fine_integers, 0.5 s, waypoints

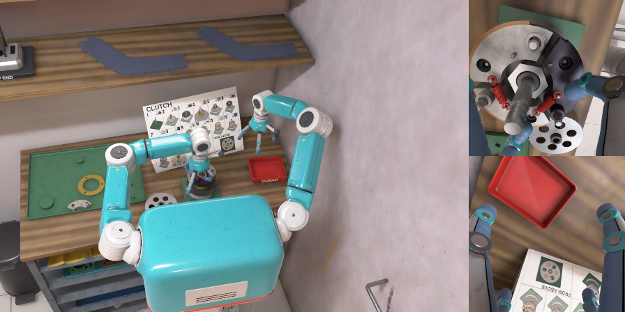R 539 -297 192, 0 1 -100, 19 98 1, 126, tips 0 -73 123, 72 0 123, 0 72 123, -72 0 123. L 412 -33 140, 0 0 -100, -57 -82 0, 49, tips 0 31 112, 96 0 108, 0 -31 111, -96 0 108. Base. Camera -672 176 1555, 63 -20 -75, -21 -97 9
53891,-29746,19191,-2986,-31234,-116,12610,0,-7255,12322,7240,0,12327,0,7238,12328,-7240,0,12327,41204,-3272,14027,-29975,9357,58,4855,0,3095,11164,9609,0,10842,0,-3100,11146,-9628,0,10847,0,0,0

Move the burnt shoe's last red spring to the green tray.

53908,-29743,19169,-2986,-31237,-115,12610,0,-7253,12323,7235,0,12329,0,7235,12329,-7235,0,12329,41204,-3272,13227,-29973,9368,43,4447,0,2795,11164,9667,0,10838,0,-2700,11146,-9724,0,10796,37,0,1
